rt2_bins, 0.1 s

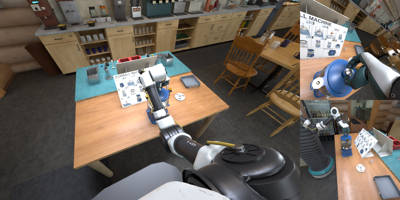R 554 -334 320, 0 0 -100, 71 -71 0, 29, tips 15 25 124, 24 69 125, 6 69 125, -10 40 66, -21 39 59. Base. Head -25 48. Camera 63 -37 838, 61 -28 -74, -42 -91 0

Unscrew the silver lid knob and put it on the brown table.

0 128 128 128 128 128 129 189 127 122 129 129 124 128 128 124 129 128 128 130 128 127 128 128 128 128 128 128
